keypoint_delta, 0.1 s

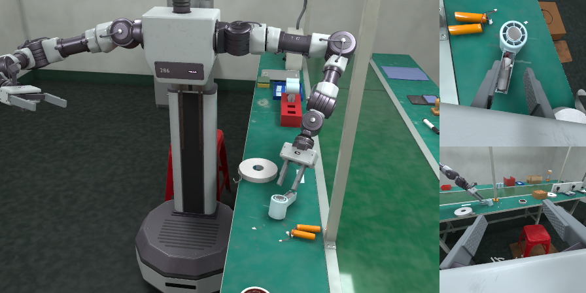R -505 492 1143, 88 7 -47, -44 -27 -86, 104. L 217 751 1098, -39 69 -60, -84 0 55, 40. Camera 1562, 0 48 88, 100 -1 0

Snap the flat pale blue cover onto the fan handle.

R500500500500500501500499501 L510498538511499488517499498
